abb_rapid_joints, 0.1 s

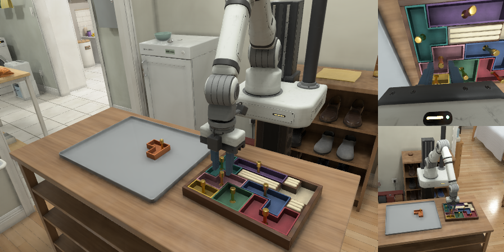R joints -11 38 104 0 38 15, 586 101 929, 1 0 -100, 7 100 0, 32. Torso joints 555. Base. Camera 1131 409 1378, -71 -54 -45, -58 81 -6
MoveAbsJ [-10.8,37.6,104.0,0.0,37.9,14.7], vmax, fine, tool0;
g_MoveTo 32.5;
Set_torso [555.2];
Set_base [0.0,0.0,0.0];

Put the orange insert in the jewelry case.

MoveAbsJ [-10.5,35.1,103.8,0.1,40.5,11.2], vmax, fine, tool0;
